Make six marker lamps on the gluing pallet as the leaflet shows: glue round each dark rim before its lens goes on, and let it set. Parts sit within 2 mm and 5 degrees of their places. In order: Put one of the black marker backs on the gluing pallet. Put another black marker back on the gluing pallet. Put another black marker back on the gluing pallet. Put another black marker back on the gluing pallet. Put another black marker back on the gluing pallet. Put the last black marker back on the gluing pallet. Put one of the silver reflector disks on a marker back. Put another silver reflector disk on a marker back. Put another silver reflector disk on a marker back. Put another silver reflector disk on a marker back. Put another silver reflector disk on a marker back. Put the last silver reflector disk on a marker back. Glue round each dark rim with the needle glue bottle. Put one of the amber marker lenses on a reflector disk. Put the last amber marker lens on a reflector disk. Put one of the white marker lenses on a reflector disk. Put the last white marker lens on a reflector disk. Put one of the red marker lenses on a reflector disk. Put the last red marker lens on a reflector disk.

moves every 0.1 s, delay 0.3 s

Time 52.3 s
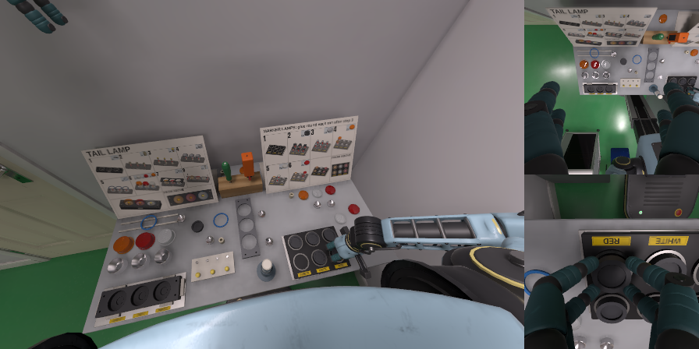C554 R568667287500600500402500481029t519478631i519523630m481522631r481478631e623561269 L410517328500600500598500518112t519566631i519434631m481434631r481566631e412499261 E490554

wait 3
R500500499500499500500t500501500i500498500m500498500r500502500
R500500499500498500500t500501500i500501500m500501500r500501500
R500500499500497500500t500498500i500502500m500502500r500498500
R500499499500496500500t500495500i500504500m500505500r500496500
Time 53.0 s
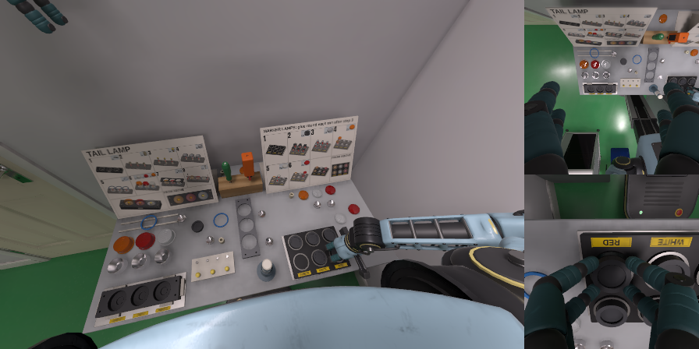C554 R568668287500600500402500481029t519478631i519523630m481522631r481478631e622562270 L410517328500600500598500518112t519566631i519434631m481434631r481566631e412499261 E490554

R499498499500496500500t500494500i500504500m500505500r500495500
R499494499500496500500m500504500
R496484500t500497500m500503500r500497500
R491475502500498500500r500498500
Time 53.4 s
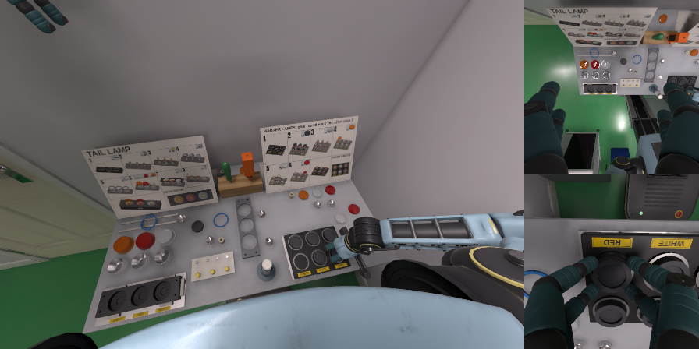C554 R569668287500600500402500478033t519477631i519525631m481524631r481476631e622562270 L410517328500600500598500518112t519566631i519434631m481434631r481566631e412499261 E490554

R476469508
R460469515500498500500e491508523
R445475521
R438480525500498500500m500501500
